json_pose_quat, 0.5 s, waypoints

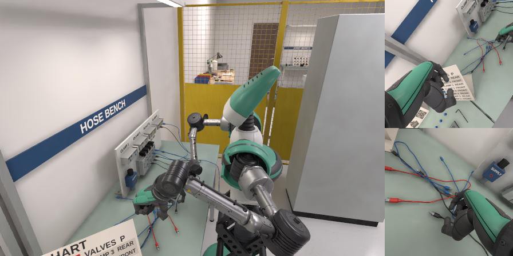R 351 71 41, -4 19 -98, 99 16 -1, 10, tips 17 29 107, 18 65 108, 6 43 74, -10 41 66, -22 39 59. L 290 483 380, 0 0 -100, -91 42 0, 10, tips 17 -29 107, 18 -65 108, 6 -44 74, -10 -40 66, -21 -39 60. Base. Camera 77 950 886, 18 -90 -40, -98 -20 -1
{"right": {"position": [0.351, 0.071, 0.041], "rotation": [0.076, -0.644, -0.759, -0.057], "gripper": 0.010, "thumb": [0.017, 0.029, 0.107], "index": [0.018, 0.065, 0.108], "middle": [0.006, 0.043, 0.074], "ring": [-0.010, 0.041, 0.066], "little": [-0.022, 0.039, 0.059]}, "left": {"position": [0.290, 0.483, 0.380], "rotation": [0.000, 0.538, -0.843, 0.001], "gripper": 0.010, "thumb": [0.017, -0.029, 0.107], "index": [0.018, -0.065, 0.108], "middle": [0.006, -0.044, 0.074], "ring": [-0.010, -0.040, 0.066], "little": [-0.021, -0.039, 0.060]}, "base": [0.000, 0.000, 0.000]}

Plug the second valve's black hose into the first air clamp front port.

{"right": {"position": [0.348, 0.075, 0.031], "rotation": [0.080, -0.632, -0.768, -0.063], "thumb": [0.017, 0.029, 0.106], "middle": [0.006, 0.044, 0.073], "little": [-0.021, 0.039, 0.058]}, "left": {"position": [0.290, 0.482, 0.380], "thumb": [0.017, -0.029, 0.106], "index": [0.017, -0.065, 0.108], "middle": [0.006, -0.044, 0.075], "ring": [-0.011, -0.040, 0.066], "little": [-0.021, -0.040, 0.059]}}
